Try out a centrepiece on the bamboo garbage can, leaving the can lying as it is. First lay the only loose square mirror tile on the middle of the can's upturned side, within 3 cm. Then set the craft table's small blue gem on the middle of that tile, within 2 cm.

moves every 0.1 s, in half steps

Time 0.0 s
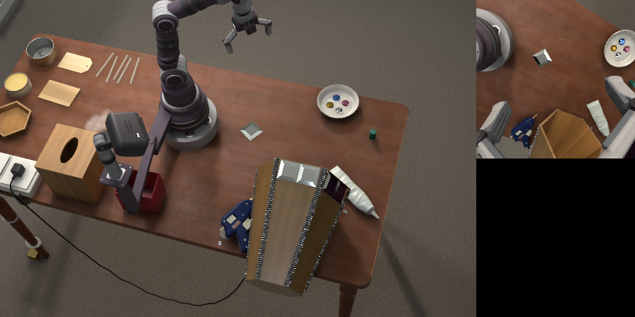C559 R485800515504599511591491541092e440771513

hold
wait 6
Re504500508
hold
hold
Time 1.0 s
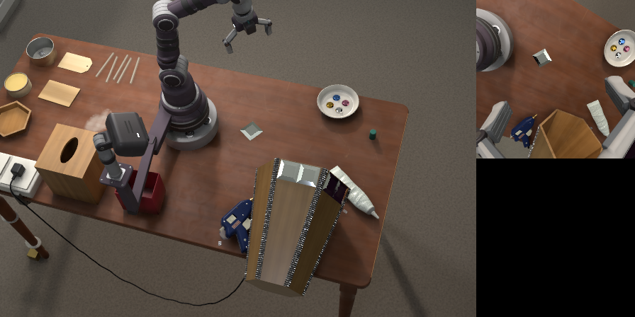C559 R485800515504599511591491541092e440771513

hold
hold
Re504500508
hold
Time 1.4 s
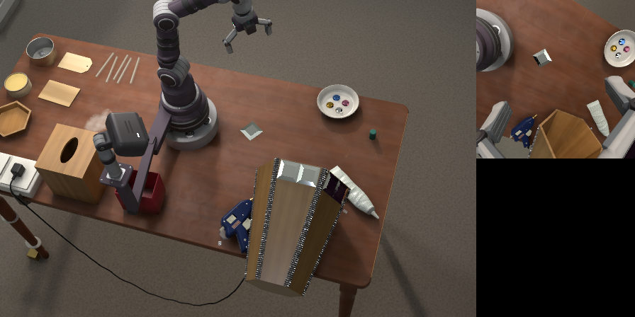C559 R485800515504599511591491541092e440771513

hold
hold
R499518497505498504460
R496538494511496510500
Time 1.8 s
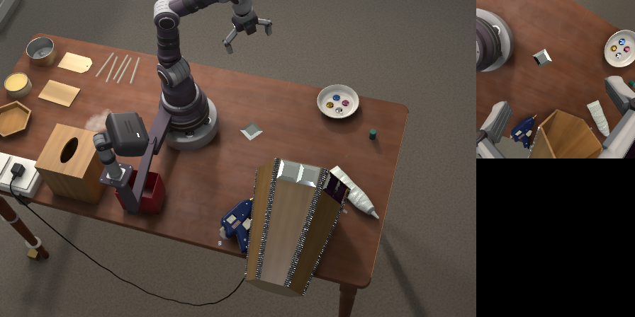C559 R485801515504599512591492541092e441771514

R493570489520492516500e521504461
R490598486526488522500e531512422
R485620482533486527500e541530379
R479626482535484526500
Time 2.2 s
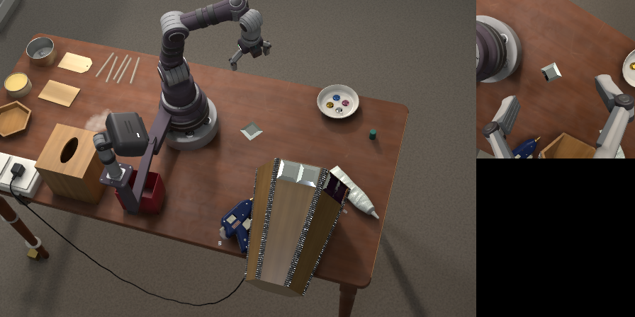C559 R484817513490596526589497545073e446773502

R480626484533484525500
R484628486533484525500
R485630488534486523500
R487630489532486523500
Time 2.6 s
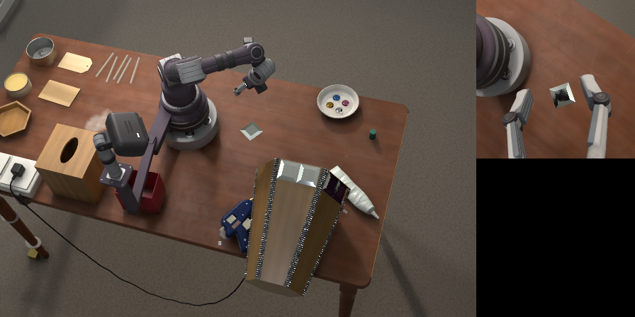C559 R481840510472585544585501553052e455787482

R487630489531488520500
R489630490527488519500
R488620491522490515500
R490606492516492510500
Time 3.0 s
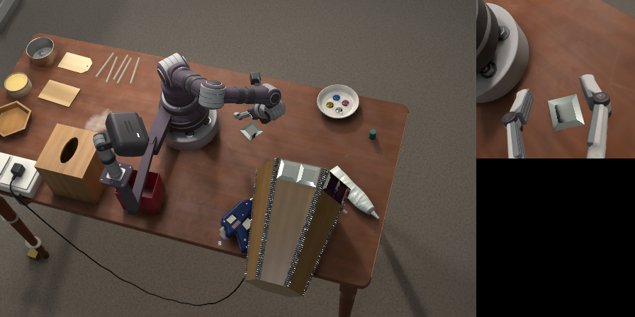C559 R479863508458572556580500559052e465802478

R494580493509496505500
R497554497
R499528497
R500512500500500500500
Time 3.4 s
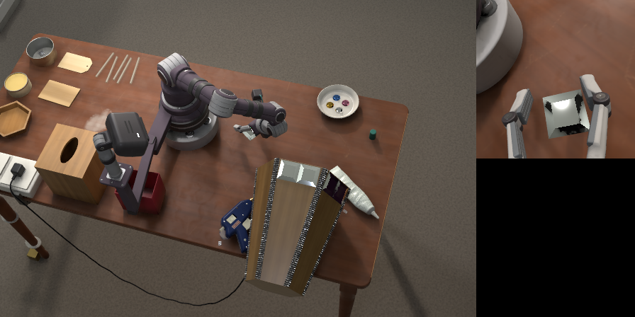C559 R478874508455568558579500561052e469810478

hold
hold
hold
R502508501
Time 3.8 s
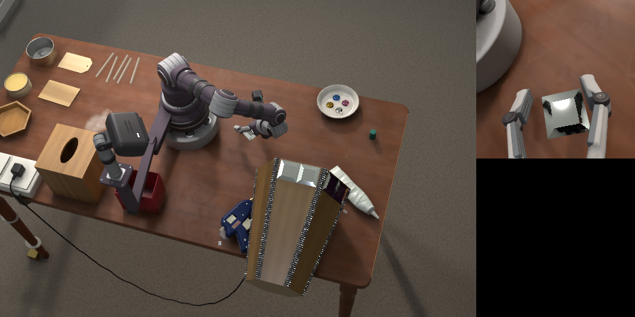C559 R478875508455568558579500561052e469811478

R504516501
R503520503
R501518503
R500514500
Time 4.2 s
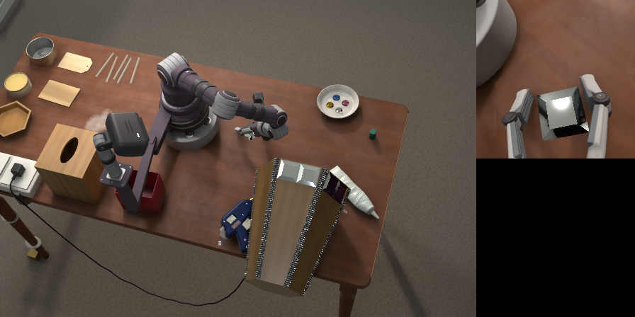C559 R479878508455568558579500561052e470813479

hold
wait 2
R500504500498500499490
R500504500498500499490
R500504500498500499490
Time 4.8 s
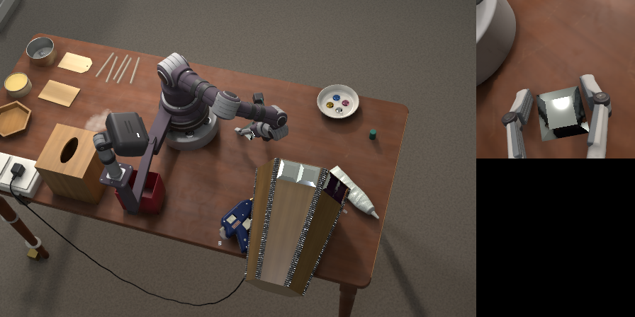C559 R478878508455568558579500561052e470813479

hold
R500504500
hold
R499504502493500495500
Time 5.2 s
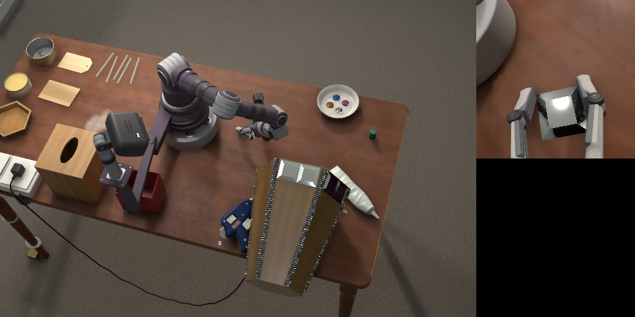C559 R479878508455568558579500561045e470813479

R497504503480500484500
R496504505470500476496
R496504505464500472509
R496504505462500471500
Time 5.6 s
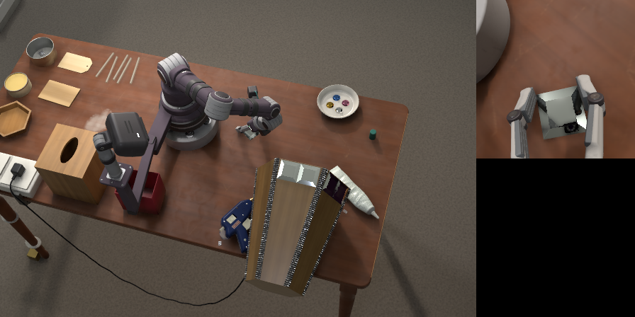C559 R478878508464581547579500561044e465809476

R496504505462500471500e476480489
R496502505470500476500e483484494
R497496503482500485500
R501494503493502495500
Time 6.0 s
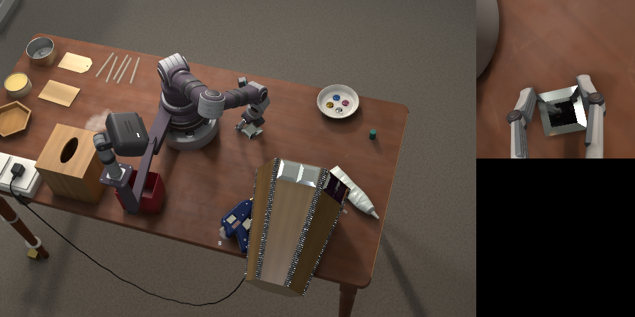C559 R478878509477592530579500561045e462805474

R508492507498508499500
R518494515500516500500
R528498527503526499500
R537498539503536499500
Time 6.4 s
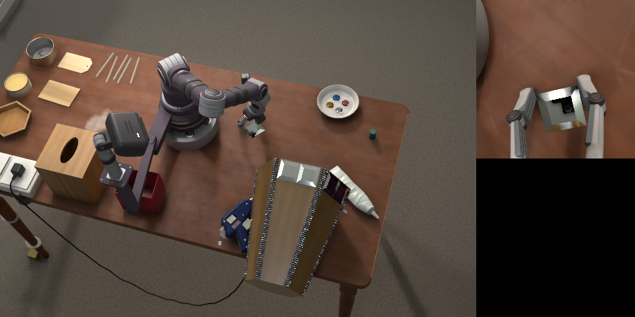C559 R480877512480593532584500554045e463805475

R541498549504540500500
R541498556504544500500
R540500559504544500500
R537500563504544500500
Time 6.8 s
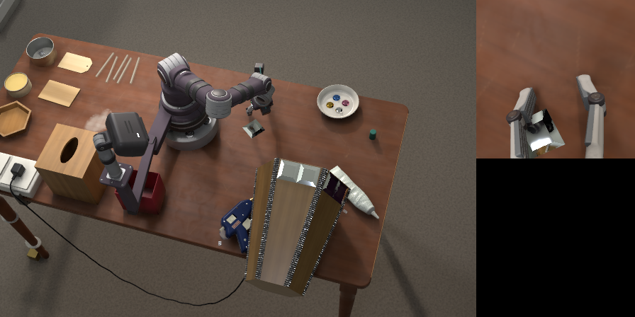C559 R487877521489592538595499531045e467808477

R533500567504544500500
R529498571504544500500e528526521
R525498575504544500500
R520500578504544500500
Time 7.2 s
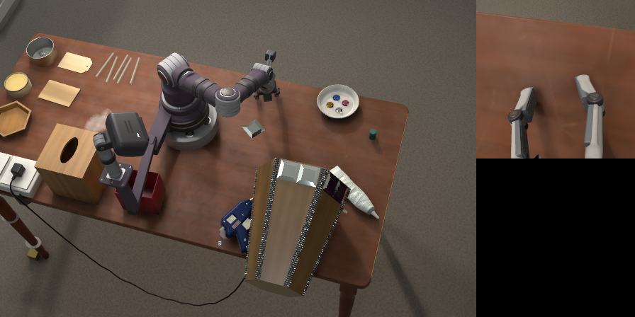C559 R492876532498591541600499508044e472813481

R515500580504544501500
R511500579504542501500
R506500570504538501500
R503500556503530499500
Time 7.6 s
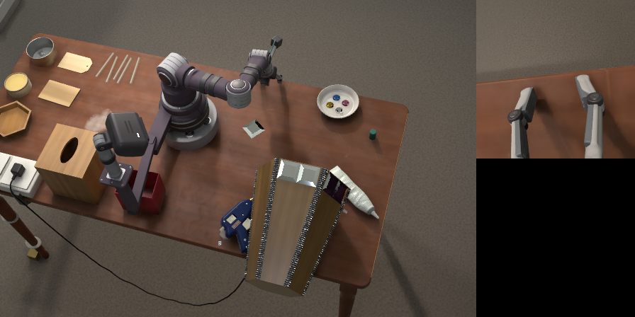C559 R495877547509590542598500479044e478815489

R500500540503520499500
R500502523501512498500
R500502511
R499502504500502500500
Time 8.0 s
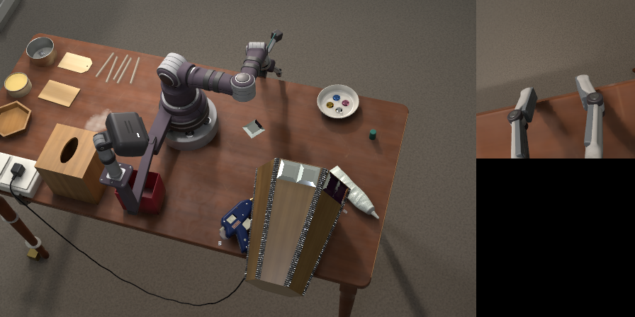C559 R495877553514590542595500469044e480816494

hold
R500500500
hold
R500500500500500500509
R501492492503504499500
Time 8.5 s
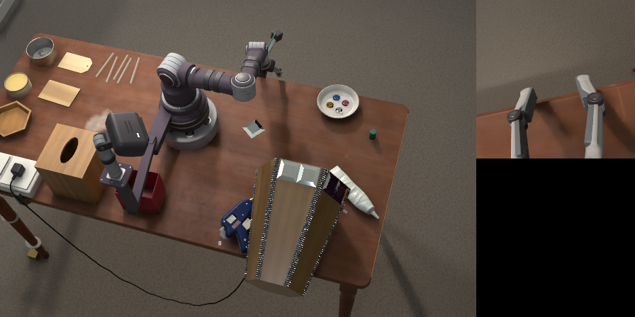C559 R495877553514590542595500469046e480816494

R504482478505508498500
R509476452510518497500
R511476425515528495500
R509482407518536492500
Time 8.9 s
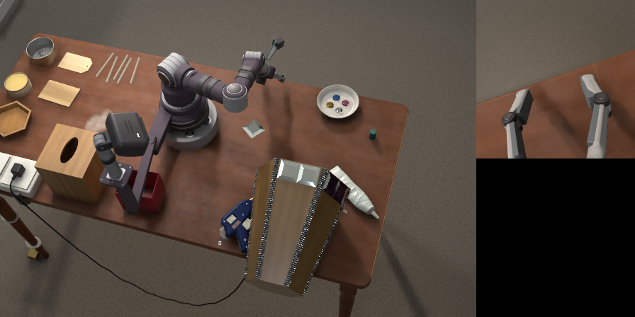C559 R497873543521586546591500458053e475815485

R503490401519540490500
R494496400517542489500e389526414
R487498403517542487500
R482500417515536488500
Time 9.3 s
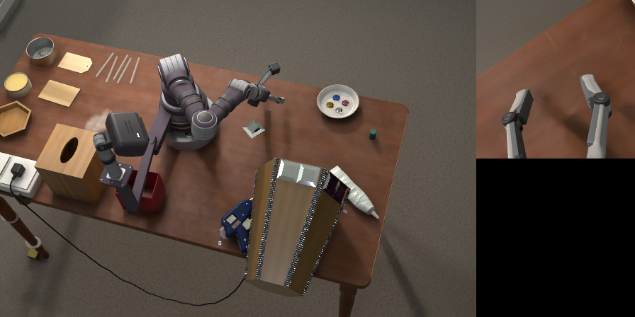C559 R496872526539579547577500436053e456818469

R478504439512528490500e408480472
R476506449510524491500e447426493
R476506449508524490500e470408506
R471506445509528488500e479422511
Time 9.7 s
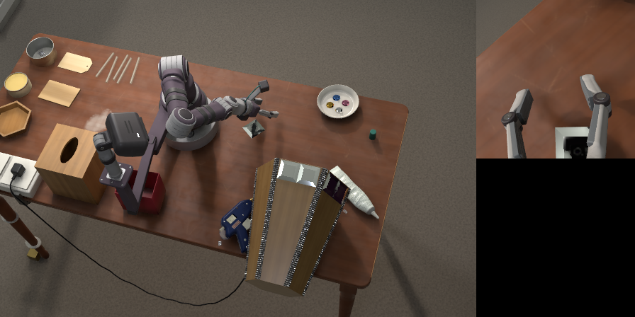C559 R491873516551573546567500426053e444810466

R467508445509528488500e481450510
R467508456508524490500e485476505
R474508471505516493500e489494500
R484506486e494502498
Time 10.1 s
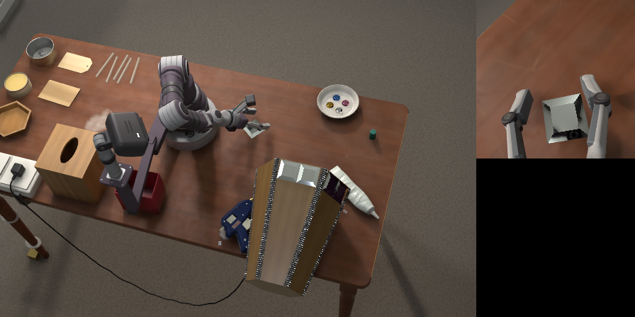C559 R486874509560568541557500418053e441804467

R493504495501504498500e498502499
hold
hold
hold
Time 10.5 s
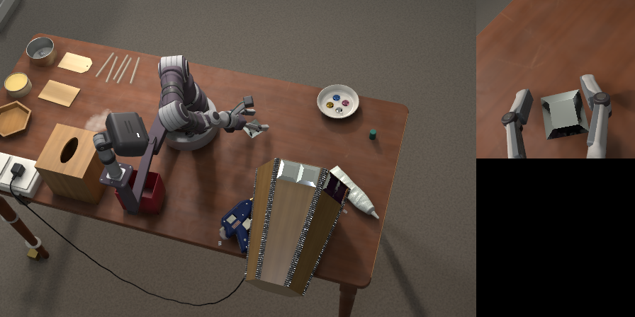C559 R485874509561568541556500417053e441804467

R501510498
R499518497
R499522497e512518496
R501518498e518512498
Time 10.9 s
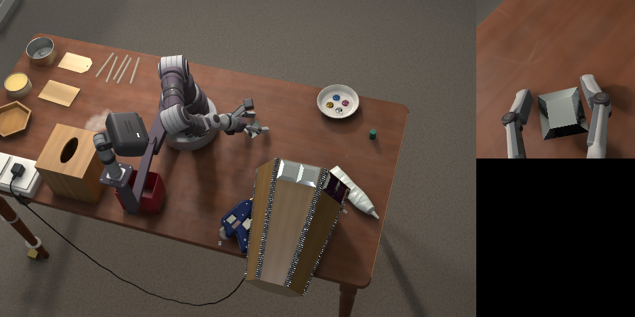C559 R485877509561568541556500417053e441807466

R500512500e517506500
R500508500e513504500
hold
hold
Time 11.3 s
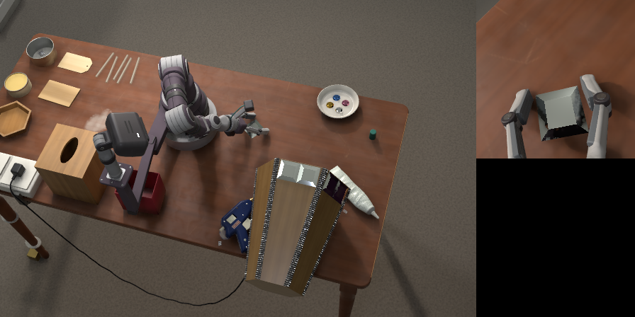C559 R485878508561568541556500417053e444807466

hold
R500504500499500502490
hold
hold
hold
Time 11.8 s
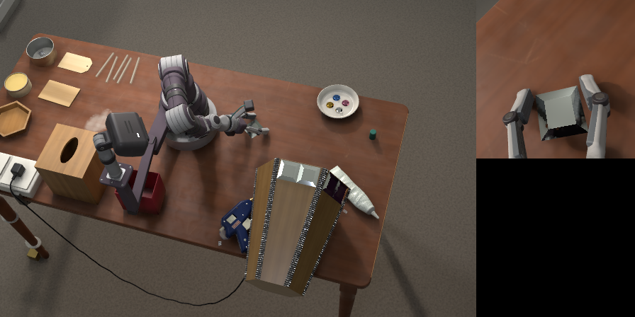C559 R485878508561568541556500417048e444807467

R500504500500500500493
hold
R500506500499500504500
R501506503490500516500e542474518
